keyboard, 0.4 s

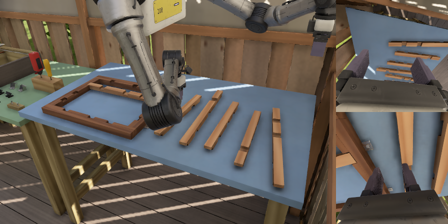R -1 539 1010, 0 100 0, 84 0 -55, 44. L 520 318 924, 0 100 0, -47 0 -88, 94. Camera 1465, -2 52 86, 100 5 0

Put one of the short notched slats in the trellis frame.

R> d28 f22 s18
